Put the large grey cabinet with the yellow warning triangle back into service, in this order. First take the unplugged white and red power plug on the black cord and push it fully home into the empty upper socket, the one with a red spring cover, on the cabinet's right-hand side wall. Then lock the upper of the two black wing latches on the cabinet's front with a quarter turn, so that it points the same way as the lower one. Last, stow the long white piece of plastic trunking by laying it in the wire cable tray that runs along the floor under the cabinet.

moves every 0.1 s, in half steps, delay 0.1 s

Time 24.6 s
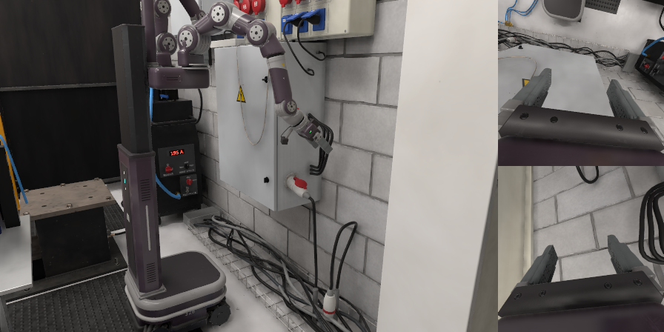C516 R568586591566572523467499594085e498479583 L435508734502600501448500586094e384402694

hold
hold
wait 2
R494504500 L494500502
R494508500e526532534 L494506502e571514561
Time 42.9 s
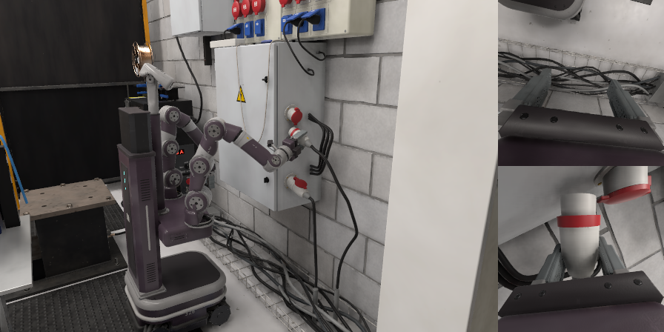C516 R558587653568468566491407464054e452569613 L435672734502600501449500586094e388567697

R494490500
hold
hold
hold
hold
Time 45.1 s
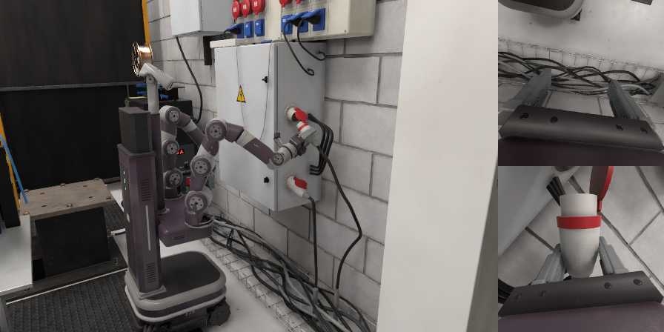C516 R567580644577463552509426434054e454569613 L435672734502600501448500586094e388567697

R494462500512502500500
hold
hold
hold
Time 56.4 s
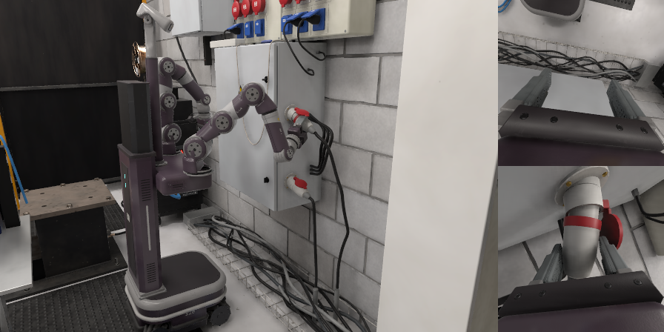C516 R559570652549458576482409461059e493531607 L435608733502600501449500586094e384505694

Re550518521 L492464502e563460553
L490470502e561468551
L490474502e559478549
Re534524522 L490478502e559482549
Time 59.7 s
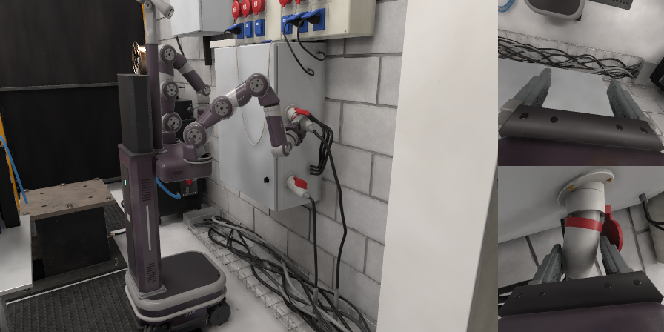C516 R558570652552466578481406472061e495523606 L436597733502600501448500586094e385494694

hold
R486474508
R488468508496496482500
R488462508494496480500
R488460506
R488492502498502490500 L490504500
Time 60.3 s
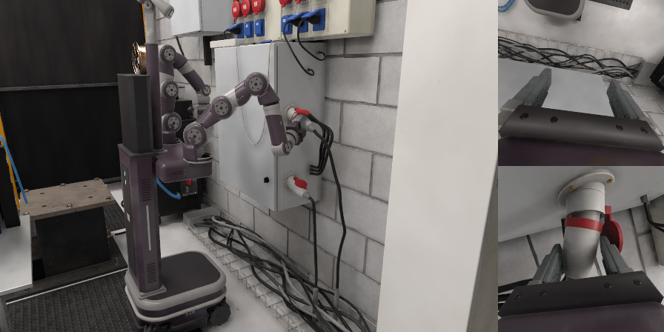C516 R558569652551468580481405474061e493522606 L436597733502600501448500586094e385494694

hold
hold
R490488504
L490498500
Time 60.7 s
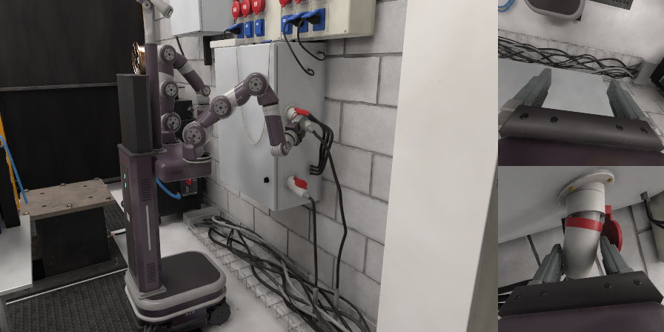C516 R557570652553467578482406472061e494523606 L436598733502600501449500586094e385494695

hold
hold
R490492506504500492500
R490498506514500498500
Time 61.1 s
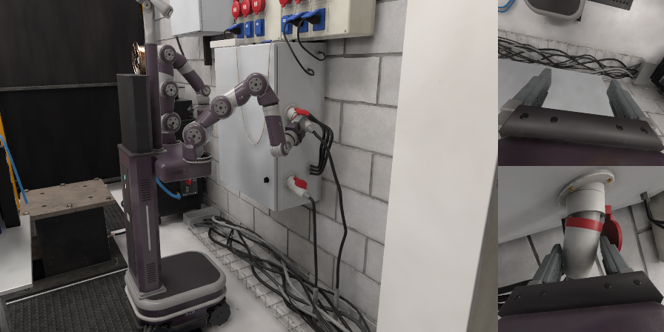C516 R557570652554466577483406470061e495524606 L436598733502600501449500586094e385494695

R490496506512498498500
R490494508
hold
R490494508500498494500
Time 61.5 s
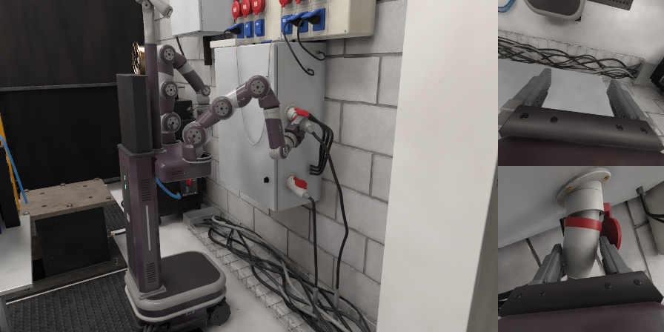C516 R557570652555463575485408465059e496525607 L436598733502600501449500586094e386494695

L494500502
R490496506502496502515
R492498504498496500511
R496506498494500496500
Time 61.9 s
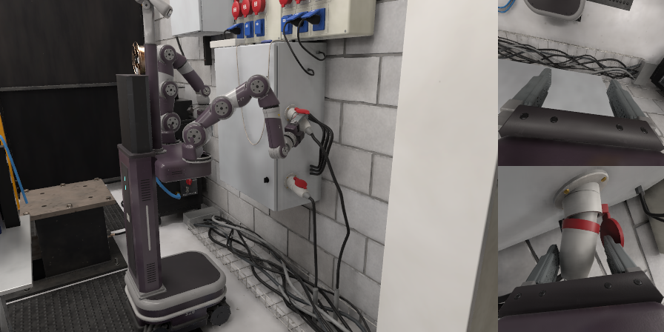C516 R557570653554463575487407465071e496525607 L435598734502600501448500586094e386494695

R498506492
L496496498
hold
L496496500
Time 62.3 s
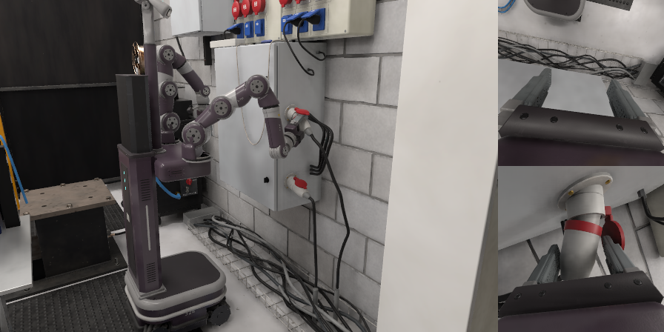C516 R557570653554463576484407466071e496526607 L435598734502600501449500586094e386494695

hold
hold
R498506494
R498508494
hold
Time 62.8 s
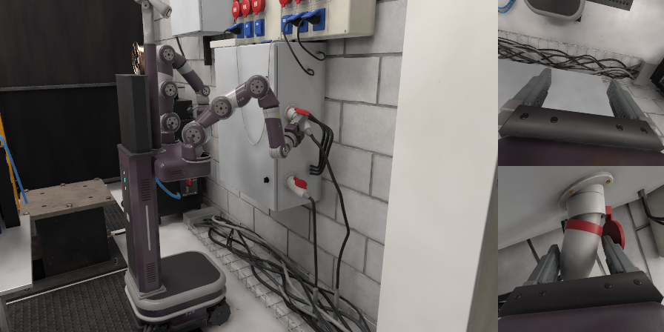C516 R557571653553463576484407466070e497526607 L435598734502600500449500586094e386494695

hold
L496498498
hold
hold
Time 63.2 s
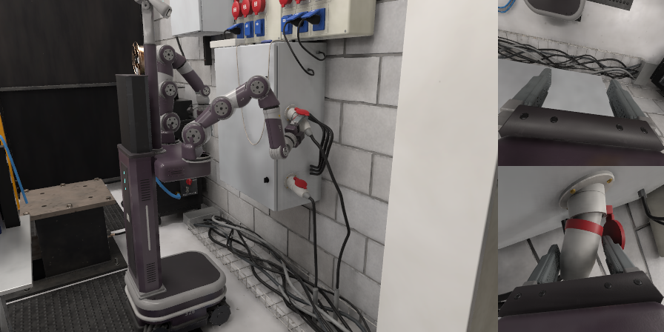C516 R557571653553463576484407466070e497526607 L436598733502600501448500586094e386494695

R496504494500502502460
R496504494500502502460
R496504496500500500490
R494500496496500496490
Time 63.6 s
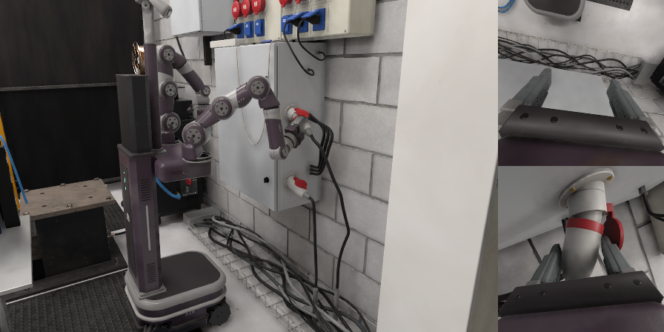C516 R557571653554463575486408464064e497527607 L436598733502600501448500586094e386494695

R494500496494502496490
R494494498490502494490 L494498500
R492488500486500492500
R490482500484500488500
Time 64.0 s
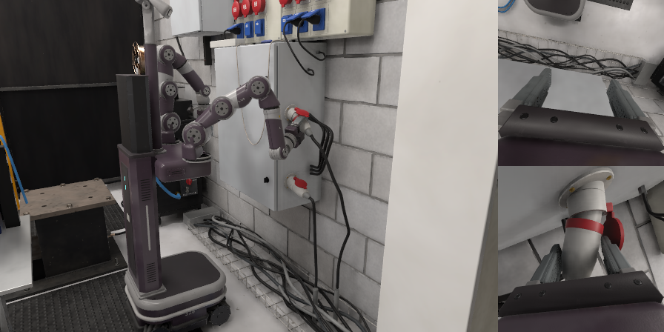C516 R557571653554464576486407466064e496525607 L436598733502600501449500586094e386494695

R488476502484502486500
R486478502488500486500
R484480502492498486500
hold
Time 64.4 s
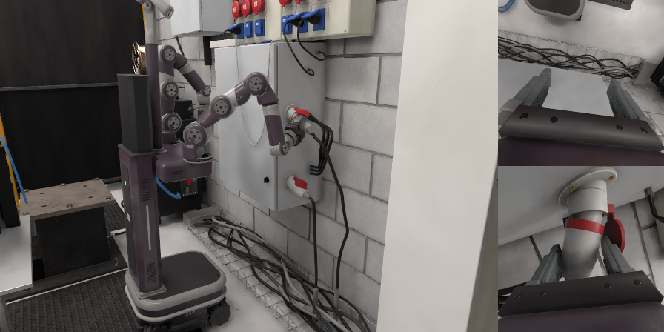C516 R558570653555469577486405472064e494522607 L437598734502600501449500586094e385494695

hold
R486476496490498482500
R488472492484498478500
R490474490486498478500
hold
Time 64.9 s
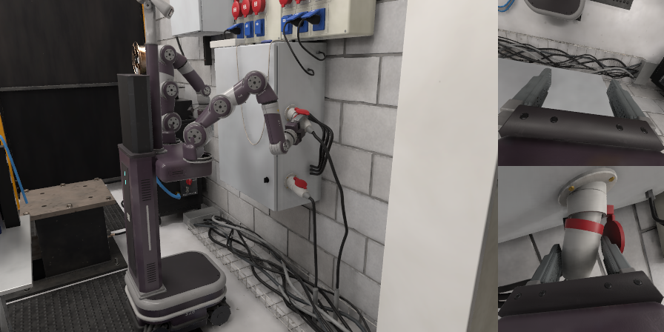C516 R557569653554472579484404477063e492520606 L436598734502600501448500586094e385494695

R492480494
hold
hold
hold
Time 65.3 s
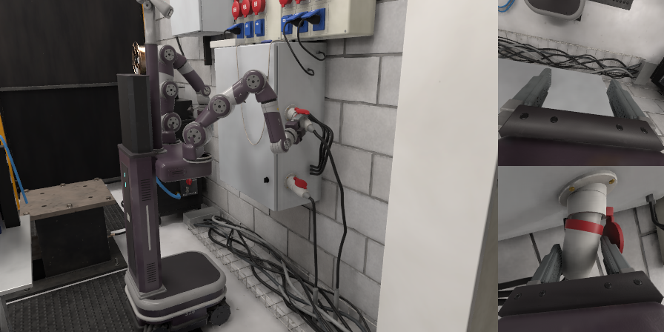C516 R558569653554472580483404478063e492520606 L436598734502600501449500586094e385494695

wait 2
R492476496492500480500
R492470498486500478500
R492472500488500478500
R492474500
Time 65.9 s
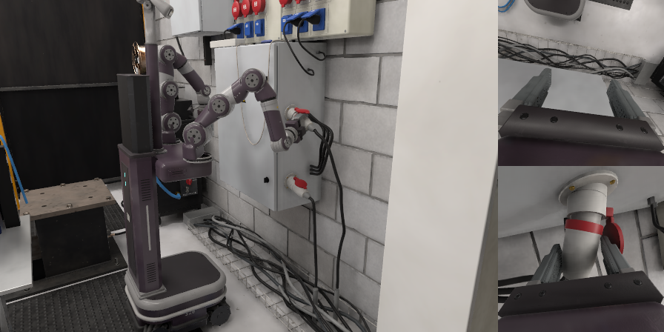C516 R558569653553475581482403482063e490519605 L436598733502600501449500586094e385494695

hold
hold
hold
hold
hold
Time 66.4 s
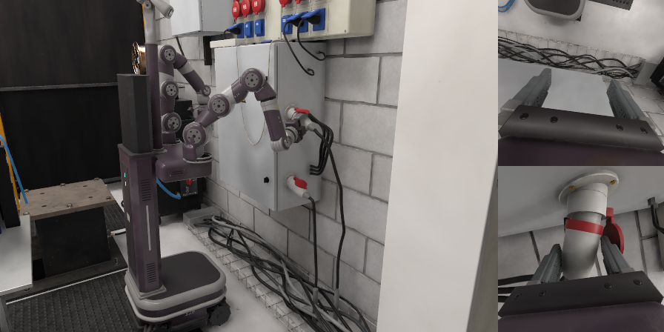C516 R558569653553475581481403482063e490519605 L436598733502600501448500586094e385494695

R488474498494504482500
R486474498494510484500
R484476496494514484500
R482476496494512484500
hold
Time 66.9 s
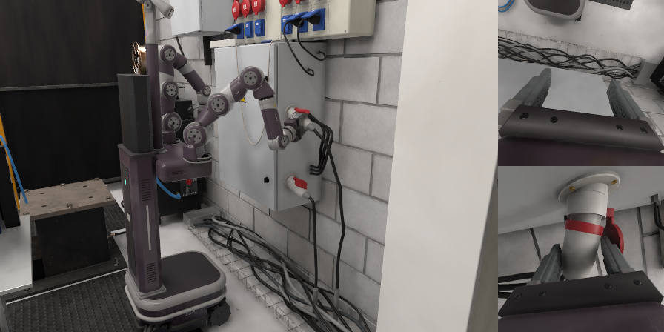C516 R557569652560477577483403485064e488516607 L437598734502600501448500586094e385494695

hold
hold
hold
R486474500490500484500
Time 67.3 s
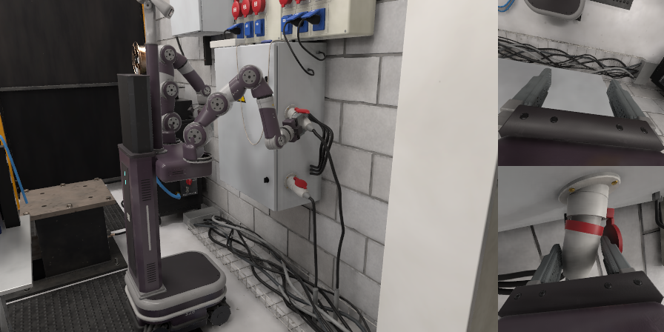C516 R557569652561478576483403485064e488516607 L437598734502600501449500586094e385494695

R482474500486500490500
R482474502486498494500
R482474504486496492500
R484474504490496488500
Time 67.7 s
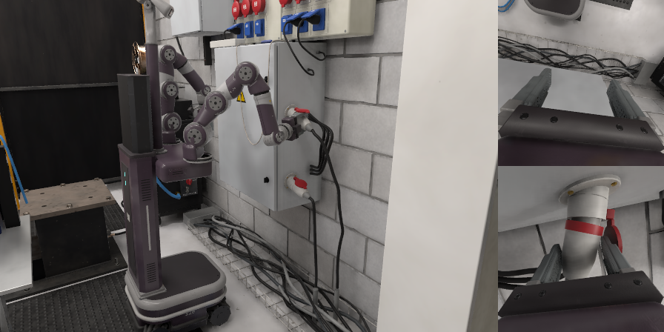C516 R556569653563487576492401490065e483512608 L437598734502600501448500586094e385494695

hold
R484472496
hold
hold
hold
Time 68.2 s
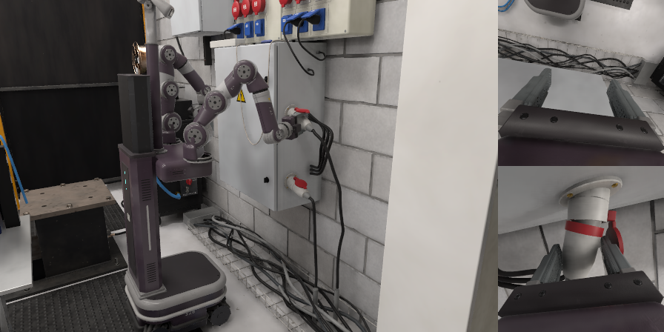C516 R556569653564488576493401491064e482511608 L437598734502600501449500586094e385494695

hold
hold
hold
hold
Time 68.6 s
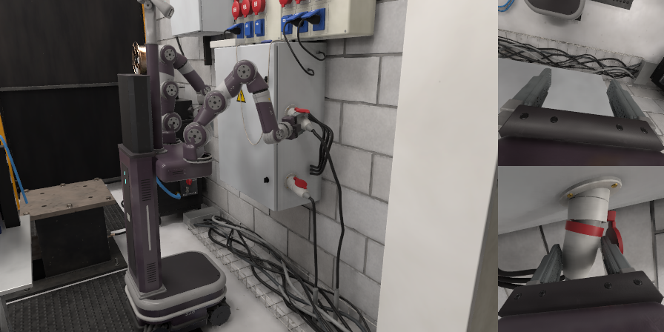C516 R556569653563488576493401491064e482511608 L437598734502600501449500586094e385494695

R488478498500498486500
R488484498508498494500
R490490498514500500500
R494492498516500504500
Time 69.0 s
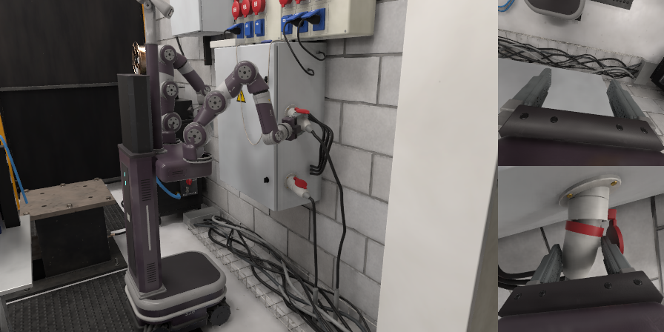C516 R556570653565487575497401485064e484513608 L436598734502600501449500586094e385494695

R494496498518498508500
R494500500518498510490
R494500500510498506490
R494500502504498502490
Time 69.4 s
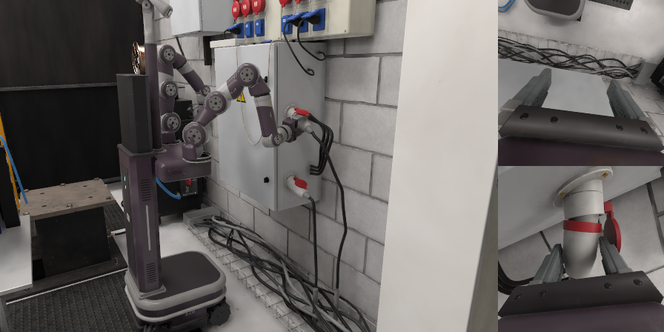C516 R557571653566483573504404474058e486515608 L436598733502600501449500586094e386494695

R492500502500498498490
R492500502500498498490
R492498502498498498490
hold
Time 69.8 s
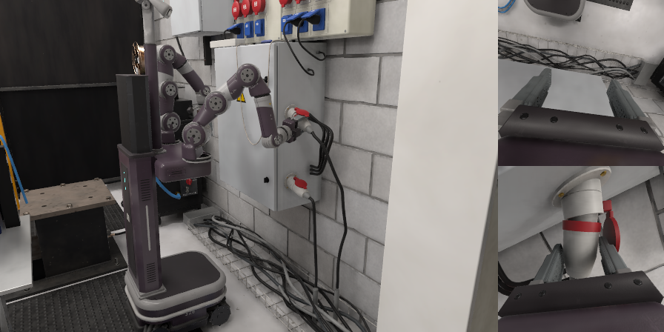C516 R557571652566483573505404473058e487515608 L436598733502600501448500586094e386494695

hold
R494500498500500500514
R494502494500500500513
hold
hold
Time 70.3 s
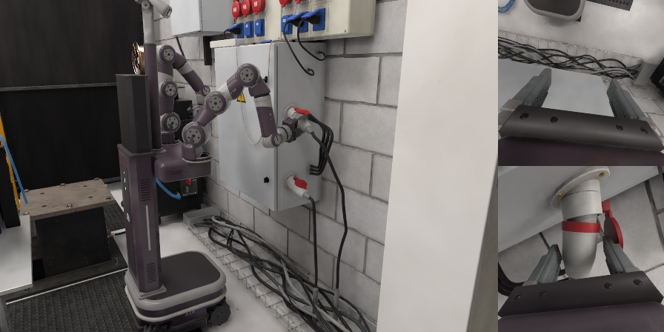C516 R556570652566482573505404473070e487515608 L435598734502600501448500586094e386494695

hold
hold
R496502496
hold
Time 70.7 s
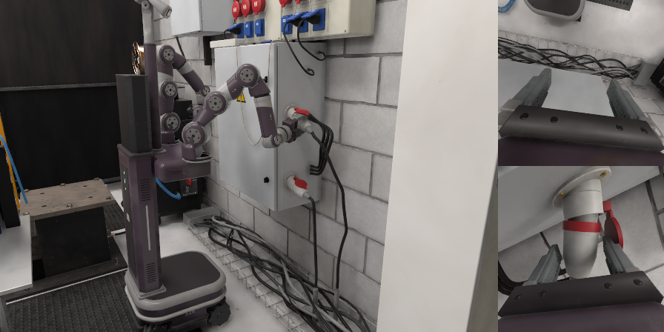C516 R556571652566483573505404473070e487515608 L436598733502600501449500586094e386494695

hold
hold
hold
hold
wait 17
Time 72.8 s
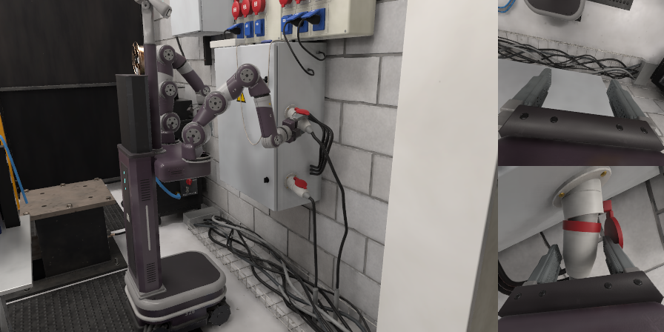C516 R556571652566483573505404473070e487515608 L436598733502600501449500586094e386494695

hold
hold
hold
hold
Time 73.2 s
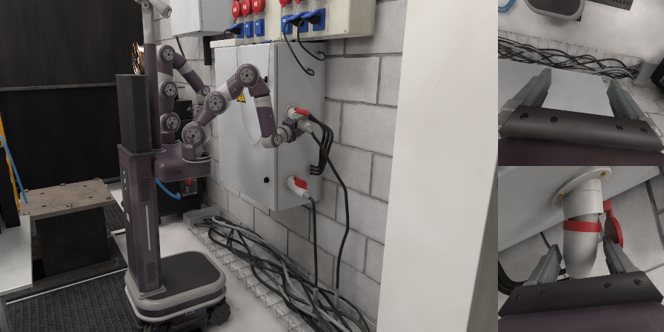C516 R556571652566483573505404473070e487515608 L436598733502600501449500586094e386494695

hold
hold
R508510480504506496500
R520520464510510492500
R530526460514514488500
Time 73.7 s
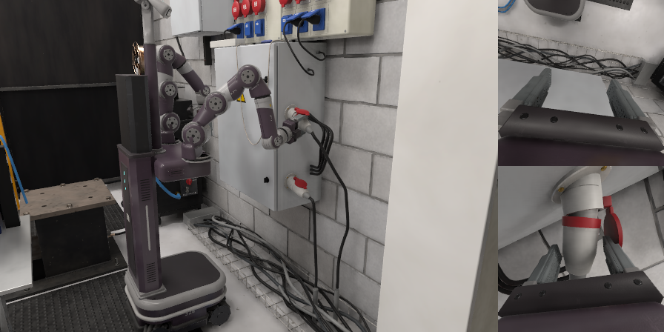C516 R559572649568479570501405470070e490519607 L435598734502600501449501586094e386494695

R534524464516516486500
R536520470516516486500
R532516476516516488500
R516512486510510492500
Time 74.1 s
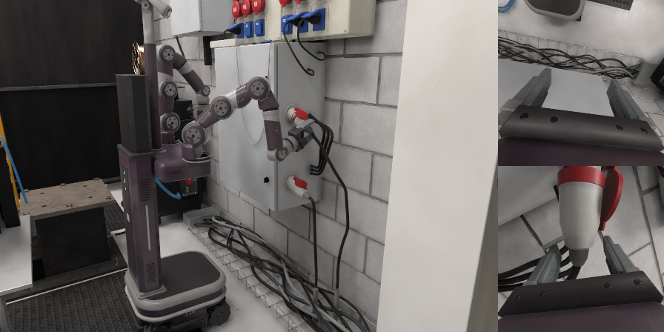C516 R567576643573464559488409460071e499530607 L436598733502600501449500586094e386494695

R502506494
hold
hold
hold
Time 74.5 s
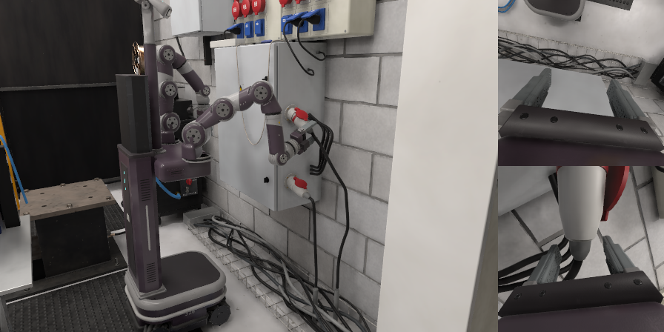C516 R568577643573462557486410459071e500531607 L436598733502600501448500586094e386494695

hold
R492502498
hold
hold
hold
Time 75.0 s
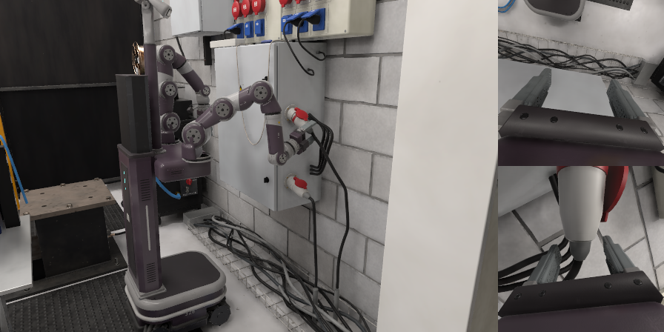C516 R567577643573462557486410459071e500531607 L436598733502600501448500586094e386494695

R496504498500500500460
R496504498500500500460
R496502498500500500460
hold
hold
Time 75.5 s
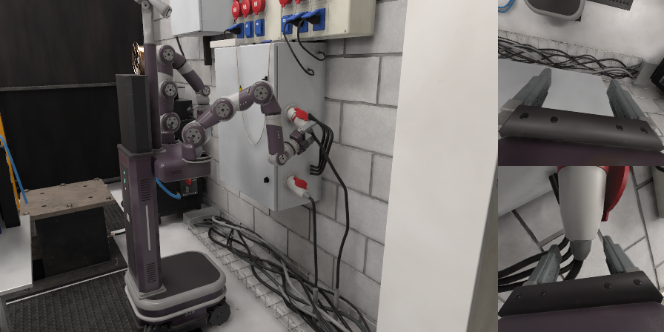C516 R567577642573462557486410458069e500531607 L436598733502600501449500586094e386494695

R496502498498500498460
R496502498498500498462
hold
hold
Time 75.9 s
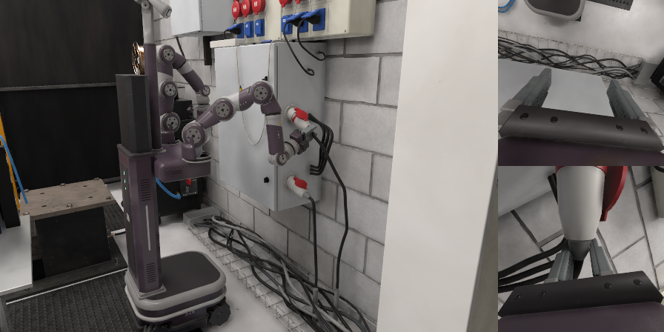C516 R567577642573462556486411457030e500532607 L436598733502600501449500586094e386494695

hold
hold
hold
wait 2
R494494500486498502500
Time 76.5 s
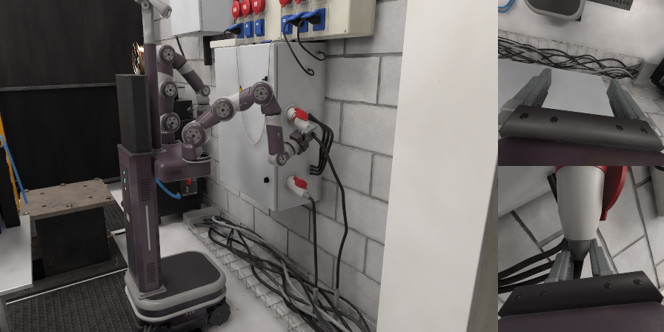C516 R567577642573461556486411457029e500532607 L436598733502600501449500586094e386494695

R492484498476496506500
R490478498472496508500
R490472498474496506500
R490472498
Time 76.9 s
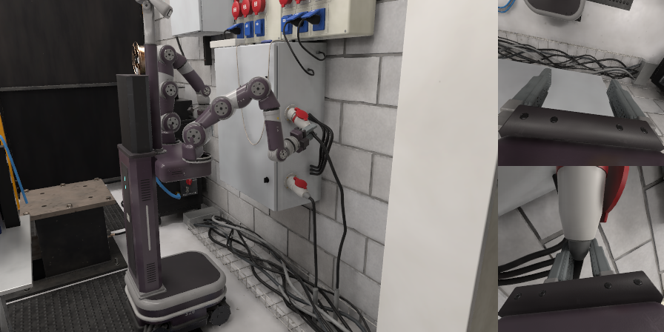C516 R567576642574474562493405468030e494523605 L436598733501600501449500586094e385494695

hold
R488478498
R488478498498500492500
hold
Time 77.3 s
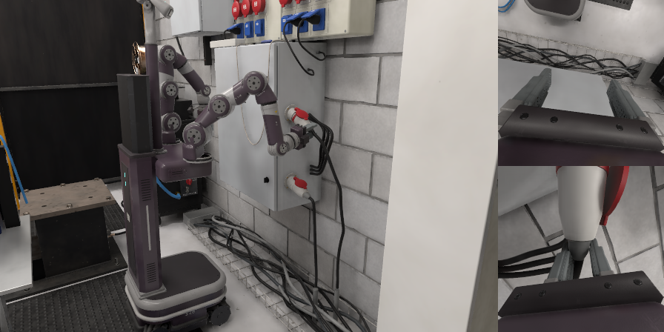C516 R567575642574479563496404473030e492521605 L436598733502600501449500586094e385494695

hold
R490476500488498490500
R490474500478496492500
R490474500472494490500
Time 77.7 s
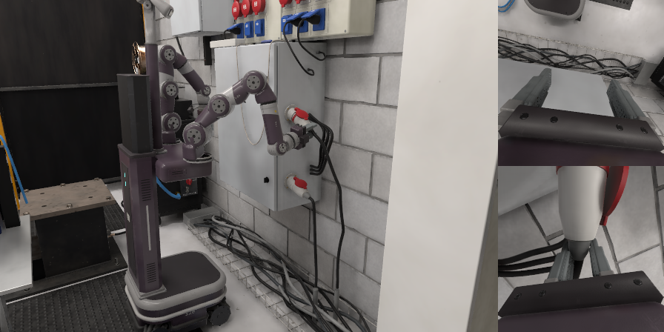C516 R567575642574482565497403477030e490519604 L436598733502600501449500586094e385494695

R490474498474496490500
R490474498480496488500
hold
R490476498
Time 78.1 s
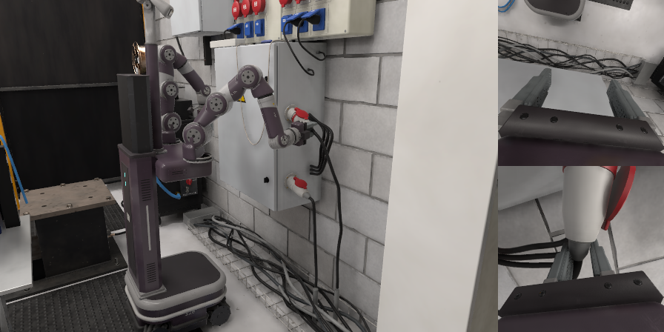C516 R567575642573492568499401490031e487516604 L436598733502600501448500586094e385494695

hold
hold
R488474498490496490500
R488472498486496492500
R488470498482496490500
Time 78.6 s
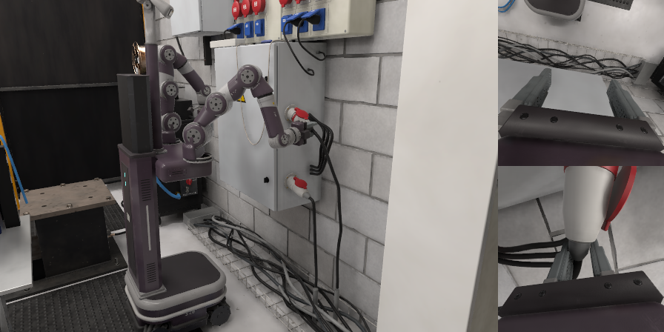C516 R567574642572494569500400492031e485514604 L436598733502600501449500586094e385494695

R488470498482496490500
hold
R486472498
R486472498492496486500
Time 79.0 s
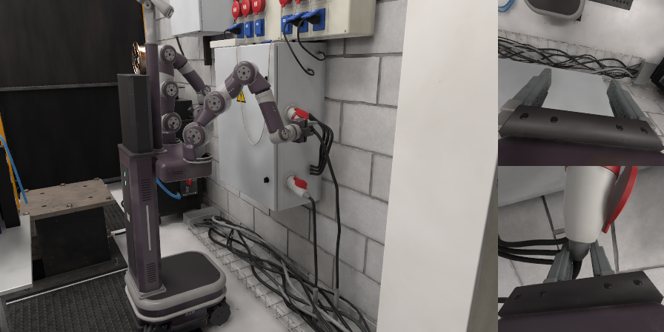C516 R568574642572500569502400498031e483512604 L436598733502600501449500586094e385494695

hold
hold
R486472498504496492500
R488474500514496498500
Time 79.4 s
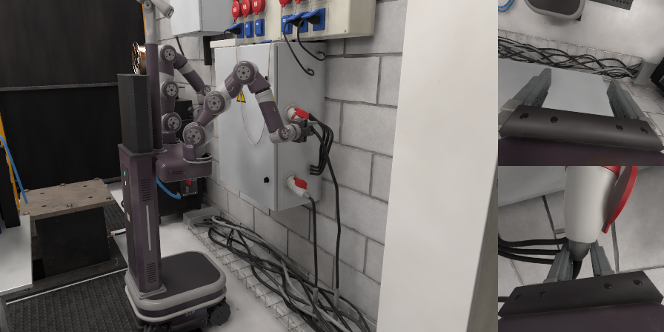C516 R567574642572500569503400498031e483512604 L436598733502600501448500586094e385494695

R488472498522496502500
R488472498526498504500
R490470498528498506500
R490470500528498508500
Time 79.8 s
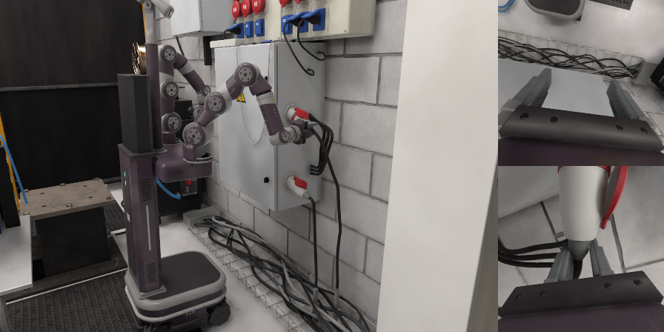C516 R567575642572496569510402485030e485515604 L437598733502600501449500586094e385494695

R488468500522498504500
L488498500500500498500
hold
L486500500
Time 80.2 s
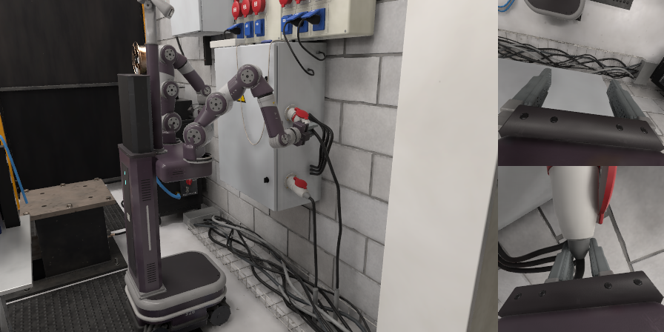C516 R567575642572494569514404477028e486515603 L437598734502600501448500586094e385494694

hold
R488466500500498490500
R488466500490498484500
R488466500484498480500
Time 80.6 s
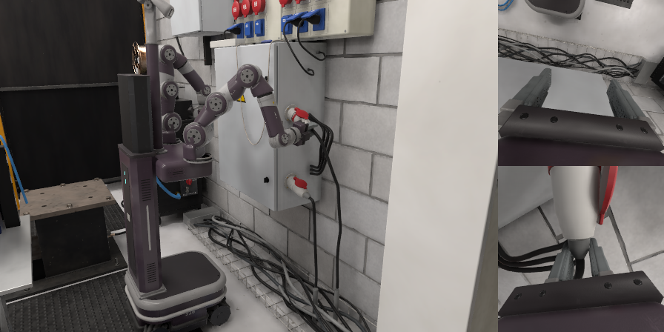C516 R567575642572495569512403481029e486515604 L437598734502600501448500586094e385494695

R490468500482498480500
hold
R490470498498498490500
hold
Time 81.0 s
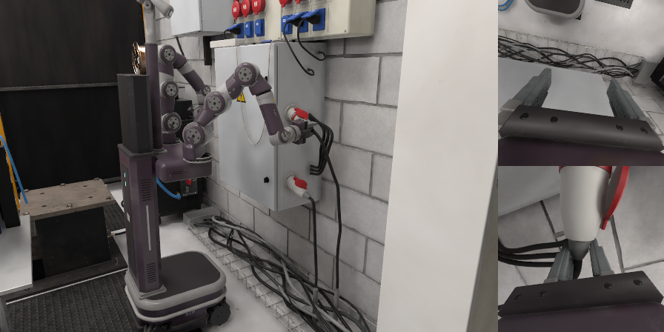C516 R567575642572498569507401489030e484514604 L437598734502600501449500586094e385494695

hold
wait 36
R490470498500498490505
hold
R492470498502498492500
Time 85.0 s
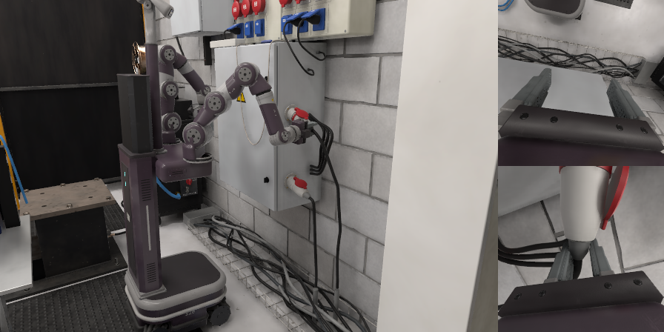C516 R567575642572498570506401491031e484514604 L437598734502600501449500586094e385494695

hold
hold
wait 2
R490472498490496496490
R490474500480494498500
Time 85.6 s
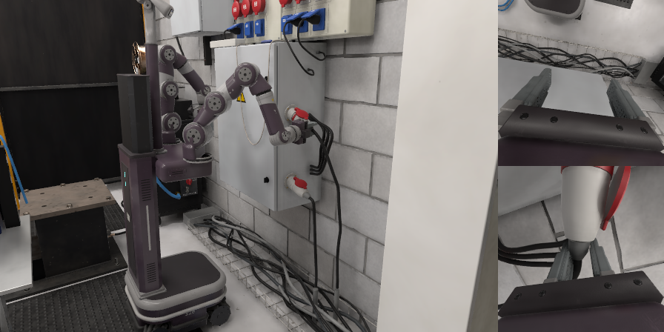C516 R567575642571499570506401491031e484513604 L437598734502600501449500586094e385494695

R490474500482494496500
hold
hold
hold
